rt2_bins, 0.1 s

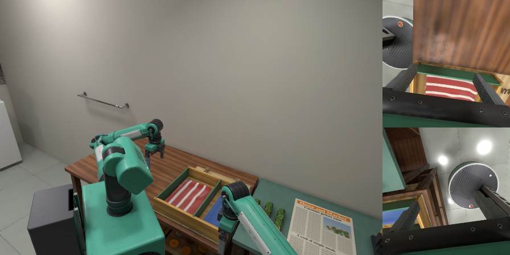R 398 -135 217, 0 0 -100, -83 -55 0, 107. L 311 435 227, 0 0 -100, 84 55 0, 109. Base. Camera -6 -568 912, 43 81 -41, 89 -45 5

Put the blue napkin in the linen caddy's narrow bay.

0 127 127 129 128 128 128 7 125 130 129 128 128 128 2 128 128 128
